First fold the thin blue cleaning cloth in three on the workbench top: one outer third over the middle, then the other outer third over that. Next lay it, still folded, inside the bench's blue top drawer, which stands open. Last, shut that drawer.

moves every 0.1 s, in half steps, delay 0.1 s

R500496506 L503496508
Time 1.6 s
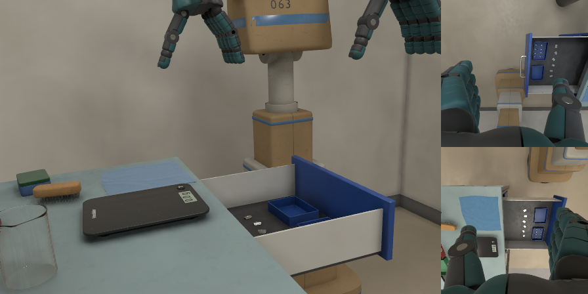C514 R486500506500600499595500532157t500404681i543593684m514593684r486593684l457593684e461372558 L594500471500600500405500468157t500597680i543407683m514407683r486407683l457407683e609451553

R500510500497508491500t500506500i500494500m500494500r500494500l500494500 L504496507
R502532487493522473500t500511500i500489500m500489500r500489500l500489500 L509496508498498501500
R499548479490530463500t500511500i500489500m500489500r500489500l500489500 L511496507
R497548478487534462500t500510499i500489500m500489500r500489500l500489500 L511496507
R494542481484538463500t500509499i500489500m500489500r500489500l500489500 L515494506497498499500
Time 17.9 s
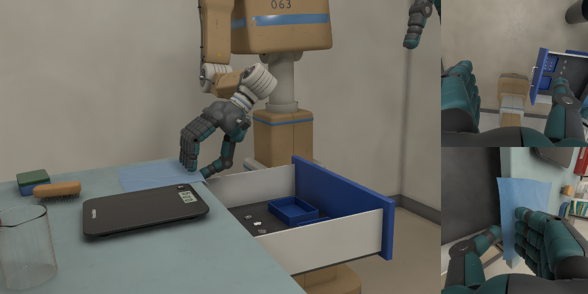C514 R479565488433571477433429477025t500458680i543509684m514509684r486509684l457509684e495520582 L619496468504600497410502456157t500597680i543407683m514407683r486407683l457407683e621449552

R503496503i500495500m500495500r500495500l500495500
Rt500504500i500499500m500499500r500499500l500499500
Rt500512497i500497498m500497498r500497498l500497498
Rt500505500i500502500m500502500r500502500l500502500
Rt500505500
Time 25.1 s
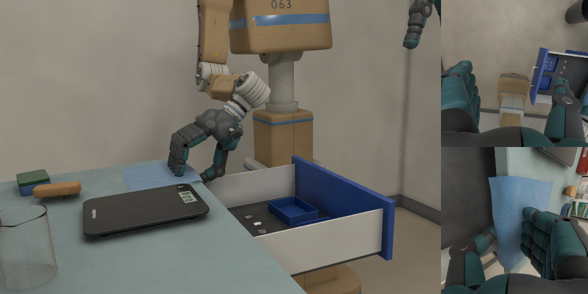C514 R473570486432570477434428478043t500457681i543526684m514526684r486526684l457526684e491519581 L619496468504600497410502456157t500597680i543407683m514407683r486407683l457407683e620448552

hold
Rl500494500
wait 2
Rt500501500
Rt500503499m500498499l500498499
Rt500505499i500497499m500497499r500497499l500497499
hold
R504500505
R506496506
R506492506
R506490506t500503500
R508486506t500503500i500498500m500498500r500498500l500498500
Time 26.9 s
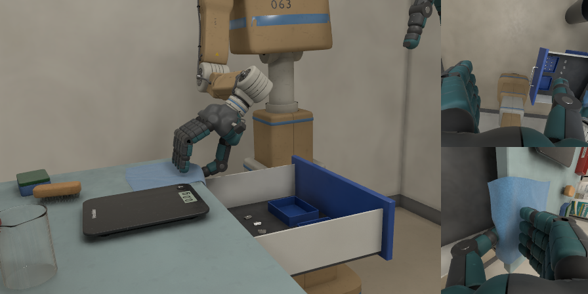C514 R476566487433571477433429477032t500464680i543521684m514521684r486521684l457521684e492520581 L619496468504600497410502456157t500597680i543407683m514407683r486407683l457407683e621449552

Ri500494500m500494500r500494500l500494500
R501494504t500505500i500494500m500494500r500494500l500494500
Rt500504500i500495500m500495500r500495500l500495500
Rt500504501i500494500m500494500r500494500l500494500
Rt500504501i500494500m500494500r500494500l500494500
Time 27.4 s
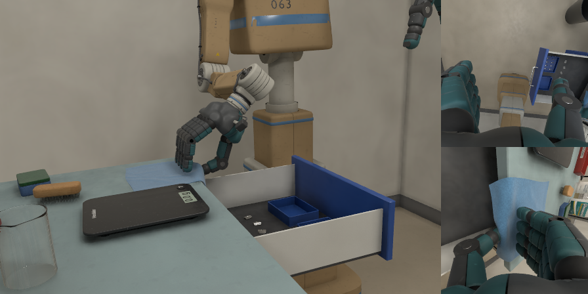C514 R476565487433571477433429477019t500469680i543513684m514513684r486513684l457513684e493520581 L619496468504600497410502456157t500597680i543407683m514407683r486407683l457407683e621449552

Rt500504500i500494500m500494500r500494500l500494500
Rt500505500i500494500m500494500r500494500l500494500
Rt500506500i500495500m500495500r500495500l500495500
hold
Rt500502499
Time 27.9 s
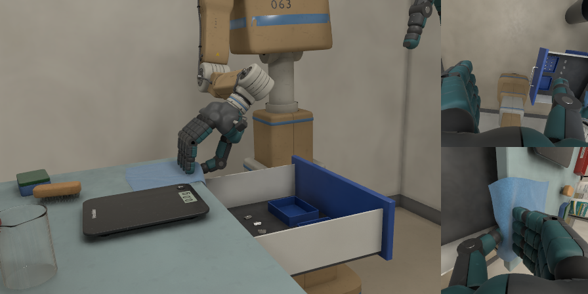C514 R476566487433571477433429477006t500473681i543505684m514505684r486505684l457505684e493520581 L619496468504600497410502456157t500597680i543407683m514407683r486407683l457407683e621449552

Rt500505498i500497499m500497499r500497499l500497499
Rt500506498
R503494503
R506488504t500504499
R506486504
R506486504
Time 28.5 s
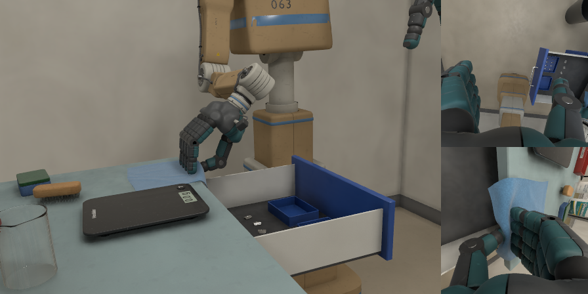C514 R477565487433571477433429477000t500478679i543502683m514502683r486502683l457502683e493520582 L619496468504600497410502456157t500597680i543407683m514407683r486407683l457407683e621449552

R508488504t500502500
R508490506t500503499
R508492506t500503499i500499499m500499499r500499499l500499499
R506494504t500504499i500498499m500498499r500498499l500498499
R506496504
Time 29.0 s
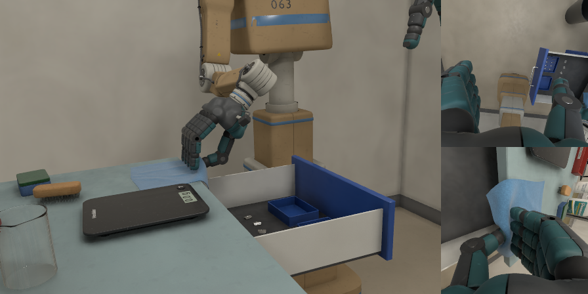C514 R478563488433571477433429477000t500480679i543502683m514502683r486502683l457502683e494520582 L619496468504600497410502456157t500597680i543407683m514407683r486407683l457407683e621449552

R506496504t500504498
R506496504t500505498i500498499m500498499r500498499l500498499
R505496503t500506498
Ri500497499m500497499r500497499l500497499
R503498503t500507498
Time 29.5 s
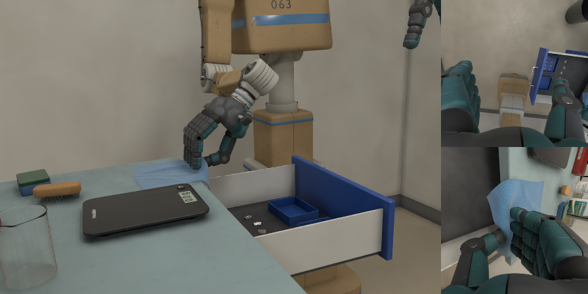C514 R480563488433571477433429477000t500481679i543501683m514501683r486501683l457501683e495520582 L619496468504600497410502456157t500597680i543407683m514407683r486407683l457407683e621449552

hold
Rt500508497
R501496504t500509496i500496498m500496498r500496498l500496498
Rt500510496
hold
Rt500511496
Ri500495498m500495498r500495498l500495498
Rt500512495
R496492499t500513495
R487488498t500513494i500495497m500495497r500495497l500495497
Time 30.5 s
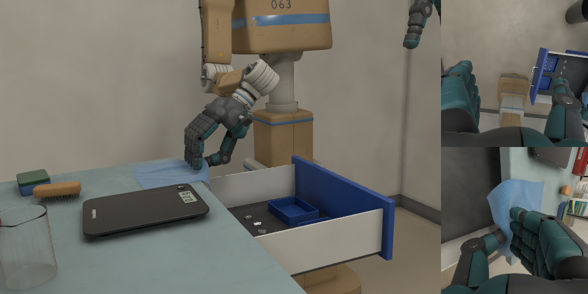C514 R479563488433571477433429477000t500481679i543501683m514501683r486501683l457501683e495520582 L619496468504600497410502456157t500597680i543407683m514407683r486407683l457407683e621449552

R482488496t500514494i500494497m500494497r500494497l500494497
R482490496t500515494
R482492496
R482492496t500516493
R482494496i500493497m500493497r500493497l500493497
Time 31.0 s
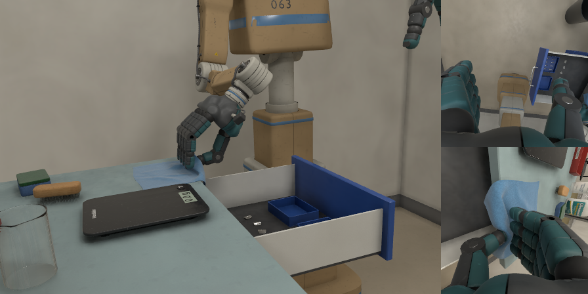C514 R475561486433571477433429477000t500482678i543501682m514501682r486501682l457501682e491519581 L619496468504600497410502456157t500597680i543407683m514407683r486407683l457407683e621449552

R482494497t500517493
R489494499t500518492
Ri500493496m500493496r500493496l500493496
R501496502
hold
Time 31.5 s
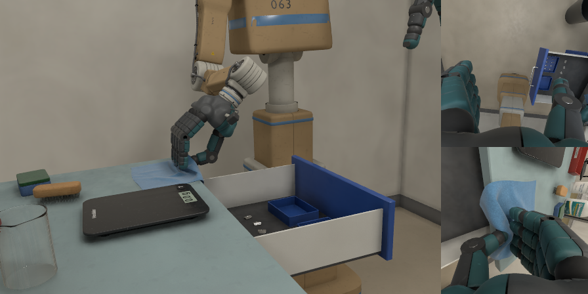C514 R471561485433571477433429477000t500482678i543501682m514501682r486501682l457501682e488518579 L619496468504600497410502456157t500597680i543407683m514407683r486407683l457407683e621449552

hold
hold
hold
hold
hold
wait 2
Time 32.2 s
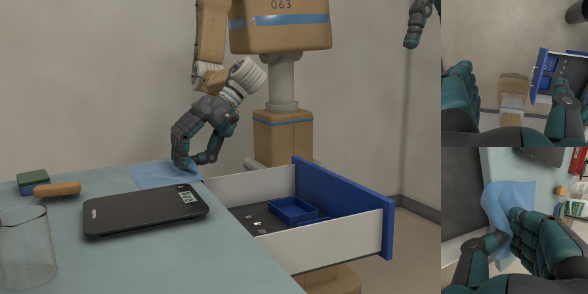C514 R471561485433571477433429477000t500482678i543501682m514501682r486501682l457501682e488518579 L619496468504600497410502456157t500597680i543407683m514407683r486407683l457407683e621449552

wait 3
R510492505t500514494i500497498m500497498r500497498l500497498
R518488509t500496499i500515501m500512501r500512501l500515501
R525488511t500479502i500530502m500540503r500540503l500531502
R525494511t500469503i500537502m500542502r500542502l500537502
R524498509499500498500m500532500r500532500
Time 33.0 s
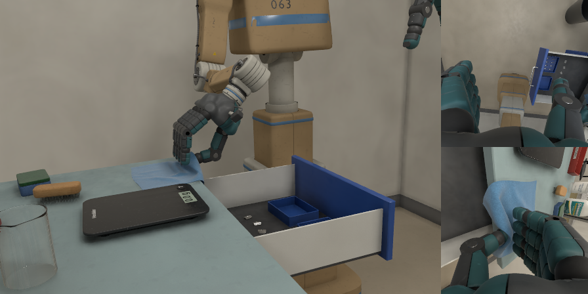C514 R475560486433571477433429477008t500479678i543513683m514513683r486513683l457513683e490519580 L619496468504600497410502456157t500597680i543407683m514407683r486407683l457407683e621449552

R522498510501500496500t500481501i500517499l500517499
R522500510503500495500m500508499r500508499 L501496508
R520504508503500495500
R515506508503500495500
R513508508502500493500
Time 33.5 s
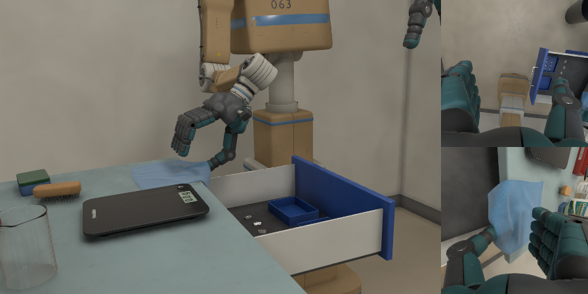C514 R481561488436573478431432476067t500452680i543545684m514545684r486545684l457545684e494520581 L619496468504600497410502456157t500597680i543407683m514407683r486407683l457407683e621449552

R513510506503500491500
R510512505503500491500
R508514506502500493500
R506512504501500496500
R504506505
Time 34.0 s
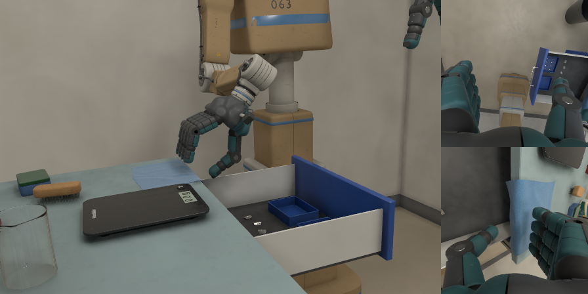C514 R483565489441578480426438475068t500452680i543546684m514546684r486546684l457546684e494520581 L619496468504600497410502456157t500597680i543407683m514407683r486407683l457407683e621449552

R503500503499500498500
hold
hold
hold
hold
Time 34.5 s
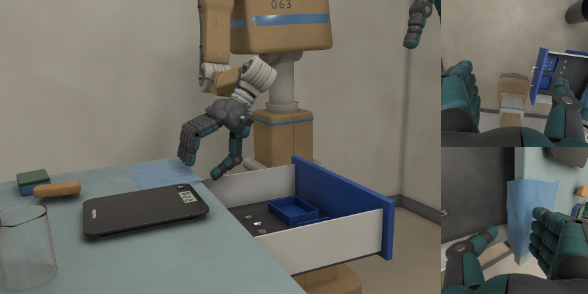C514 R484566489442579480425438475068t500452680i543546684m514546684r486546684l457546684e493520581 L619496468504600497410502456157t500597680i543407683m514407683r486407683l457407683e621449552

hold
hold
hold
hold
hold
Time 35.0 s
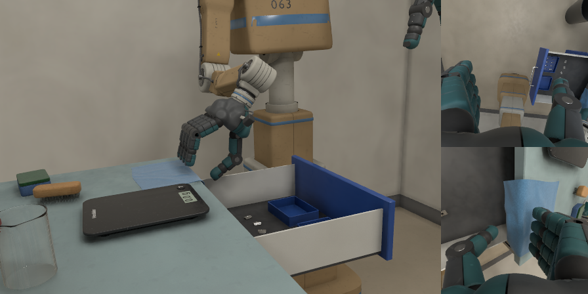C514 R484566489442579480425438475068t500452680i543546684m514546684r486546684l457546684e493520581 L619496468504600497410502456157t500597680i543407683m514407683r486407683l457407683e621449552

R499510503
R499524503
R501526502
R503520503
R503512503
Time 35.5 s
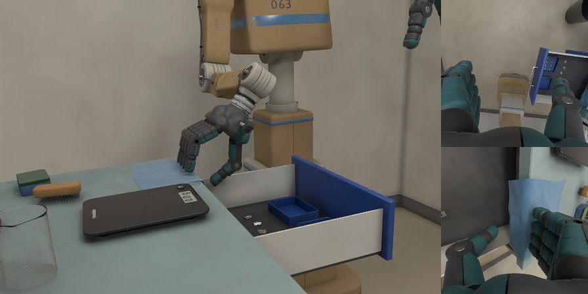C514 R483571489442579480425438475068t500452680i543546684m514546684r486546684l457546684e494520582 L619496468504600497410502456157t500597680i543407683m514407683r486407683l457407683e621449552

R501508504
hold
R497506503
R487506500m500498500r500498500
R480506496501500497500i500498500l500498500
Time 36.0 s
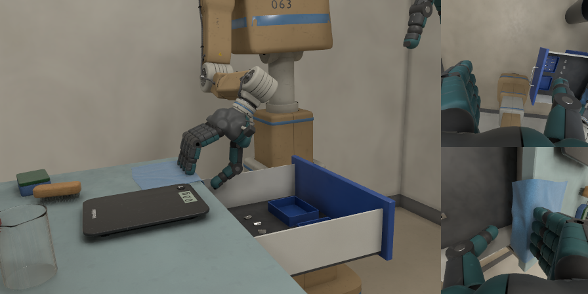C514 R483572489441578480426437475070t500452680i543547684m514547684r486547684l457547684e494520581 L619496468504600497410502456157t500597680i543407683m514407683r486407683l457407683e620449552

R473504494
R473504494501502496500
R475504496i500497500m500497500r500497500l500497500
R478504499
R487504500
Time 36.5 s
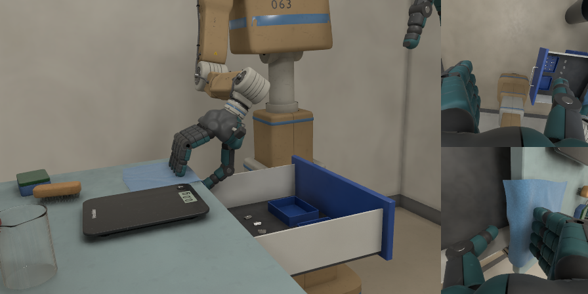C514 R477572486440578480426437476069t500452680i543547684m514547684r486547684l457547684e489518579 L619496468504600497410502456157t500597680i543407683m514407683r486407683l457407683e620449552

R495502504501500497500
R497492505499498504500
R495484504496498512500
R488486502494498515500l500499500
R485494499496498512500i500501500m500501500r500501500l500501500
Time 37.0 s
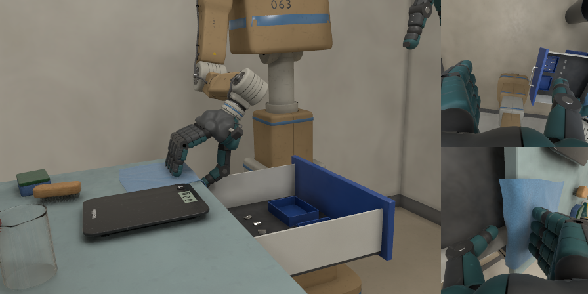C514 R475571486436574479430433476067t500452680i543545684m514545684r486545684l457545684e490519580 L619496468504600497410502456157t500597680i543407683m514407683r486407683l457407683e621449552

R489498499
R498496501499500503500
R501496502
hold
hold
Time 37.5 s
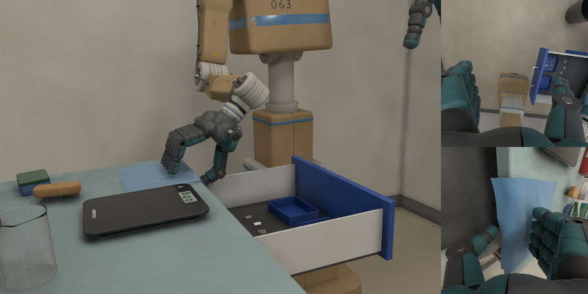C514 R473571485433571477433429477068t500452680i543545684m514545684r486545684l457545684e490519580 L619496468504600497410502456157t500597680i543407683m514407683r486407683l457407683e621449552

hold
R499482503
R499470503
R499466503
R499468503
R501468502
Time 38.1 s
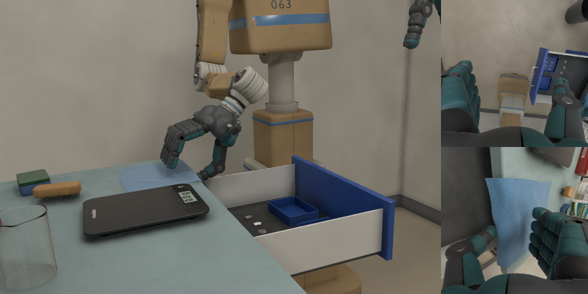C514 R472566486433571477433429477069t500451680i543545684m514545684r486545684l457545684e489519580 L619496468504600497410502456157t500597680i543407683m514407683r486407683l457407683e621449552

R501470502
R501468502
R501470504
R503480503
hold
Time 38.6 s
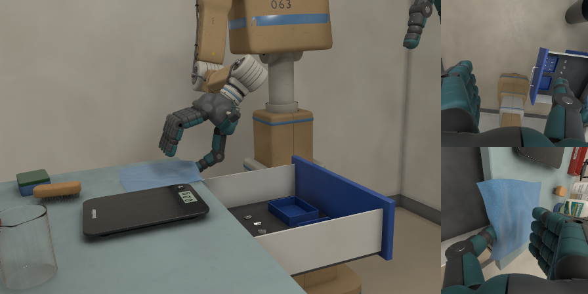C514 R472559486433571477433429477069t500451680i543545684m514545684r486545684l457545684e488519580 L619496468504600497410502456157t500597680i543407683m514407683r486407683l457407683e621449552

R501496502
hold
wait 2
R503498503t500503500i500497500m500497500r500497500l500497500
R506498504t500505500i500495500m500495500r500495500l500495500
R506500504i500495500m500495500r500495500l500495500
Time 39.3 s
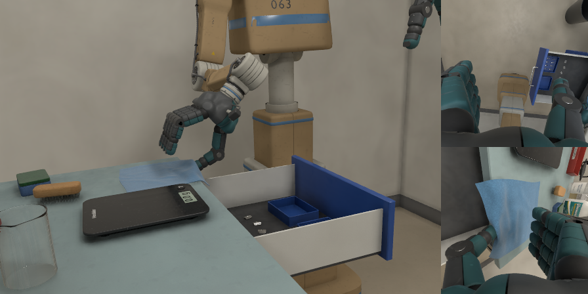C514 R473559486433571477433429477065t500452681i543543684m514543684r486543684l457543684e488519579 L619496468504600497410502456157t500597680i543407683m514407683r486407683l457407683e621449552

R506500504t500505500i500495500m500495500r500495500l500495500
Rt500505500i500495500m500495500r500495500l500495500
R503500503t500505500i500495500m500495500r500495500l500495500
R506500504t500505500i500494500m500494500r500494500l500494500
R506500504t500505500i500494500m500494500r500494500l500494500
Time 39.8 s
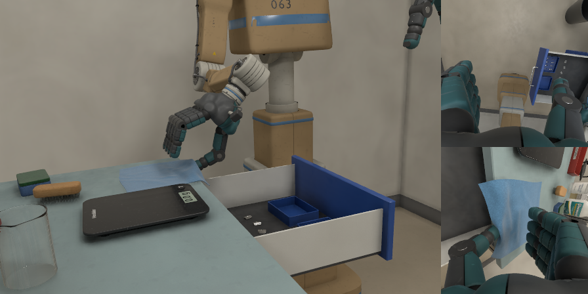C514 R474560486433571477433429477052t500458681i543536684m514536684r486536684l457536684e489519580 L619496468504600497410502456157t500597680i543407683m514407683r486407683l457407683e621449552

R506500504t500505500i500494500m500494500r500494500l500494500
R506500504t500506500i500494500m500494500r500494500l500494500
R506500504t500506500i500494500m500494500r500494500l500494500
R506500504t500506500i500494500m500494500r500494500l500494500
R506500504t500506500i500495500m500495500r500495500l500495500
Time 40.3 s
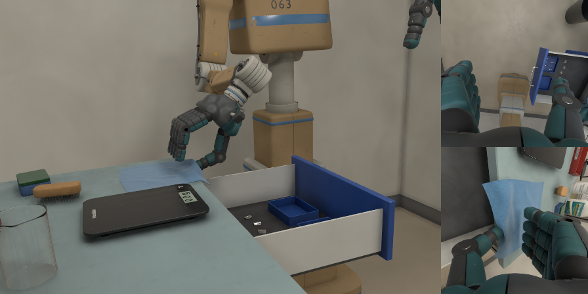C514 R475561486433571477433429477036t500465681i543527684m514527684r486527684l457527684e491519580 L619496468504600497410502456157t500597680i543407683m514407683r486407683l457407683e621449552

R506500504t500506500i500495500m500495500r500495500l500495500
R506502504t500506500i500495500m500495500r500495500l500495500
R506502504t500506500i500495500m500495500r500495500l500495500
R506500504t500506500i500495500m500495500r500495500l500495500
R506500504t500506500i500495500m500495500r500495500l500495500
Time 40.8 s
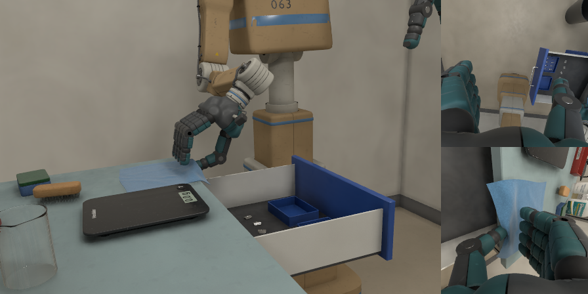C514 R476562487433571477433429477022t500472681i543520684m514520684r486520684l457520684e492519581 L619496468504600497410502456157t500597680i543407683m514407683r486407683l457407683e621449552

R506502504t500506500i500495500m500495500r500495500l500495500
R506502504t500506500i500495500m500495500r500495500l500495500
R506500504t500506500i500495500m500495500r500495500l500495500
R506500504t500506500i500495500m500495500r500495500l500495500
R506502504t500506500i500495500m500495500r500495500l500495500
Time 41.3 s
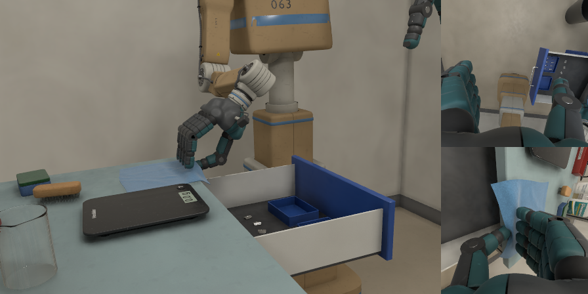C514 R478563487433571477433429477007t500480681i543512684m514512684r486512684l457512684e493520581 L619496468504600497410502456157t500597680i543407683m514407683r486407683l457407683e621449552

Rt500506500i500495500m500495500r500495500l500495500
R503498503t500506500i500495500m500495500r500495500l500495500
Rt500506500i500495500m500495500r500495500l500495500
Rt500506500i500495500m500495500r500495500l500495500
Rt500506500
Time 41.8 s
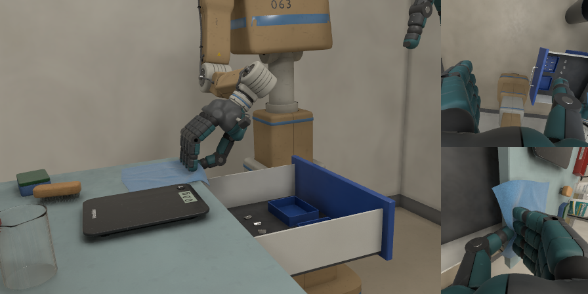C514 R478564487433571477433429477000t500486682i543506685m514506685r486506685l457506685e494520582 L619496468504600497410502456157t500597680i543407683m514407683r486407683l457407683e621449552

Rt500507497i500497498m500497498r500497498l500497498
Rt500516492i500492496m500492496r500492496l500492496
Rt500524488i500488495m500488495r500488495l500488495
Rt500526487i500487495m500487495r500487495l500487495
Rt500526487
hold
hold
hold
hold
R501496502
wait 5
R494482500504500482500
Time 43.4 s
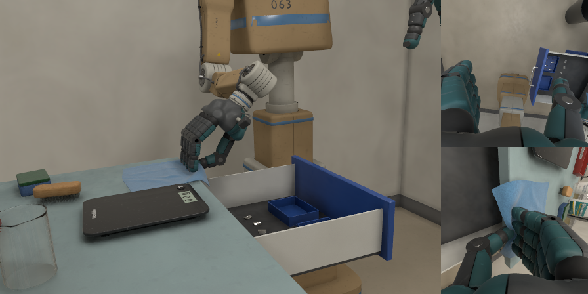C514 R478564487433571477433429477000t500486681i543505684m514505684r486505684l457505684e494520582 L619496468504600497410502456157t500597680i543407683m514407683r486407683l457407683e621449552

R489468497513500462500
R484466495516500453500
R482472496516500453500
R480476496517500455500
R482480496518500452500
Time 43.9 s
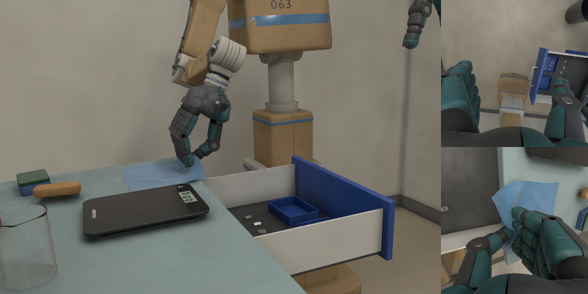C514 R474558486465593487412463470000t500486681i543505684m514505684r486505684l457504684e467510572 L618496468504600497410502456157t500597680i543407683m514407683r486407683l457407683e621449552

R480484496518500452500
R475486496518500452500
R475488496518500452500
R473488494515500451500
R465494490516502453500
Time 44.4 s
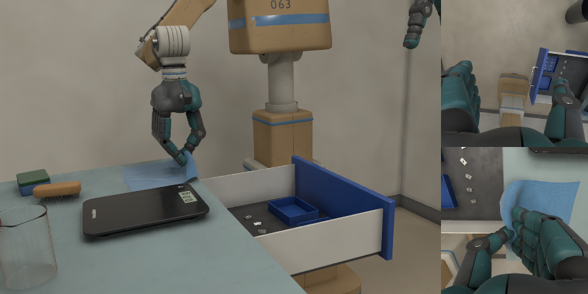C514 R469557484507600503406508467000t500487681i543505684m514505684r486505684l457504684e446491564 L619496468504600497410502456157t500597680i543407683m514407683r486407683l457407683e621449552

R456500487514502453500
R455504485511502458500
R458506487510500467500
R468514492508500479500
R476522497503500491500
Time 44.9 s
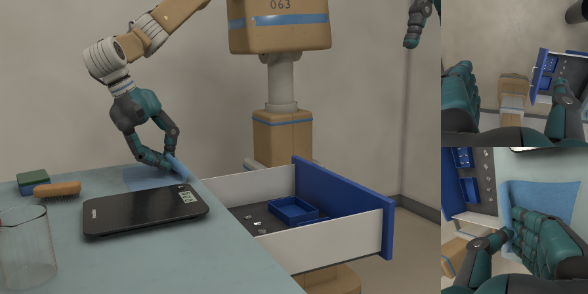C514 R458558480539591514414542471000t500487681i543505684m514505684r486505684l457504684e446483554 L619496468504600497410502456157t500597680i543407683m514407683r486407683l457407683e621449552

R488516502499500498500
R497504503
hold
R502494506
hold
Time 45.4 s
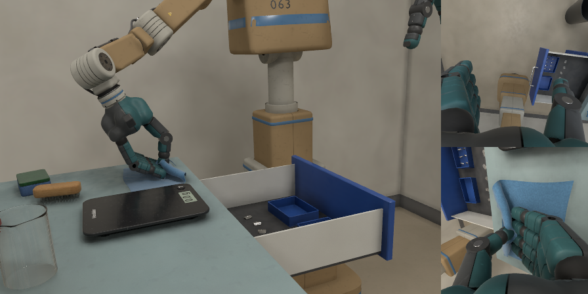C514 R456562479542590514415544471000t500487681i543505684m514505684r486505684l457504684e450481549 L619496468504600497410502456157t500597680i543407683m514407683r486407683l457407683e621450552

hold
hold
hold
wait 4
R509494508497500505500
R516492511496500512500
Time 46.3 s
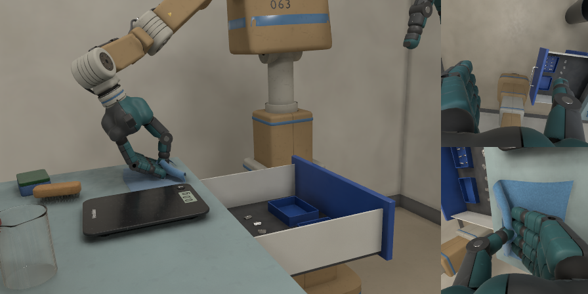C514 R456562479540590514414543471000t500487681i543505684m514505684r486505684l457504684e449482550 L619496468504600497410502456157t500597680i543407683m514407683r486407683l457407683e621449552

R519492513494500515500
R518492511496502512500 L501496510
R513494506
R506496504498500501500
hold
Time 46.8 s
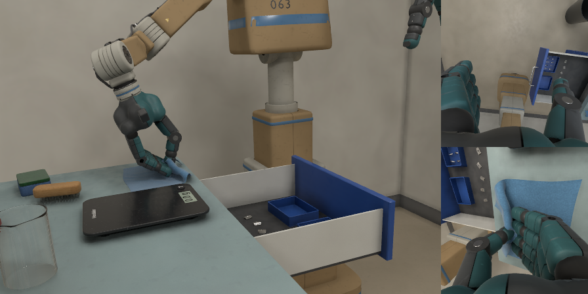C514 R459562481532594511411534470000t500487681i543505684m514505684r486505684l457504684e446485557 L619496468504600497410502456157t500597680i543407683m514407683r486407683l457407683e621449552

hold
hold
hold
R499494503497500511500
R494494502493500523500t500518490i500496496m500496496r500496496l500496496
